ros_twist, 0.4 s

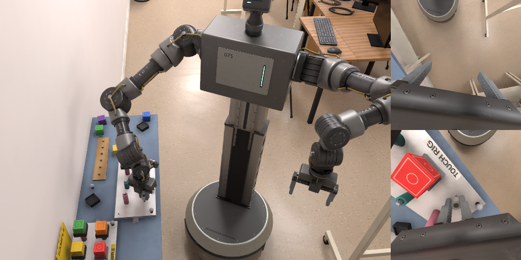R 485 -285 51, -1 0 -100, 2 100 0, 19. L 465 351 371, 0 0 -100, 0 100 0, 110. Base. Camera 1271 253 1359, -67 -26 -70, -38 93 2

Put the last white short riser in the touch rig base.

right_twist: {linear: {x: 0.000, y: -0.001, z: -0.057}, angular: {x: 0.00, y: 0.00, z: 0.00}}
right_gripper: {position: 0.000}
left_twist: {linear: {x: 0.000, y: 0.000, z: 0.000}, angular: {x: 0.00, y: 0.00, z: 0.00}}
left_gripper: {position: 0.110}
cmd_vel: {linear: {x: 0.000, y: 0.000}, angular: {z: 0.000}}
